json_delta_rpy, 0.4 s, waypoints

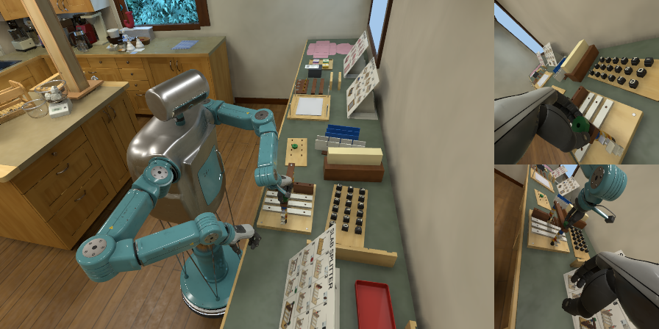R 358 -310 1074, 0 0 -100, 71 70 1, 33, tips 15 23 124, 22 70 125, 4 71 125. L 447 -28 1041, -1 0 -100, -32 -95 0, 27, tips 15 -27 124, 21 -69 125, 4 -69 125. Base. Camera 582 -832 1893, -25 73 -63, 96 25 -9

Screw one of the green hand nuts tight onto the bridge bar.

{"right": {"position": {"x": 0.1, "y": 0.8, "z": 0.1}, "rotation": {"roll": -0.3, "pitch": 0.2, "yaw": -0.1}, "grip": 0.33, "thumb": {"thumb_x": -0.2, "thumb_y": 0.2, "thumb_z": -0.4}, "index": {"index_x": 0.1, "index_y": -0.8, "index_z": 0.5}, "middle": {"middle_x": -0.2, "middle_y": 0.0, "middle_z": -0.5}}, "left": {"position": {"x": 0.3, "y": -0.2, "z": 0.5}, "rotation": {"roll": -0.6, "pitch": -0.1, "yaw": -36.1}, "grip": 0.13, "thumb": {"thumb_x": 2.3, "thumb_y": -19.1, "thumb_z": -6.0}, "index": {"index_x": 0.0, "index_y": 13.3, "index_z": -3.4}, "middle": {"middle_x": 0.4, "middle_y": 6.0, "middle_z": -2.0}}, "base": {"forward": 0.1, "left": -0.1, "turn_left": 0.0}}
